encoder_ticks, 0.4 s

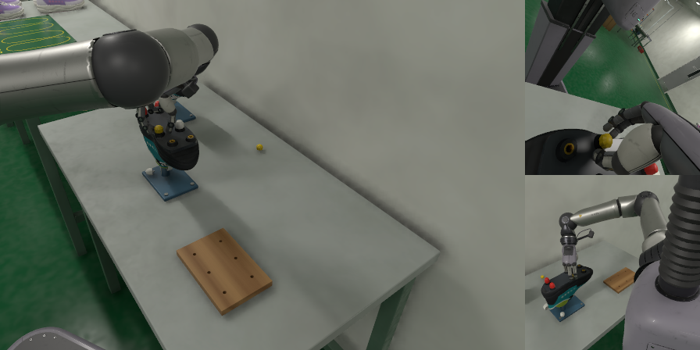R joints 136 72 33 101 138 78 83, 390 -260 183, -1 -1 -100, -32 95 -1, 25, tips 12 20 104, 19 58 106, 5 58 105, -9 34 53. Torso joints 779. Base. Camera -194 -743 619, 73 31 -61, 40 -92 2
3591,2865,2427,3196,3621,2931,2995,25,12,20,104,19,58,106,5,58,105,-9,34,53,779,0,0,2048

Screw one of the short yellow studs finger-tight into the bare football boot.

3469,2646,2500,3128,3551,3165,2457,25,12,20,104,19,58,106,5,58,105,-9,33,55,779,0,0,2048
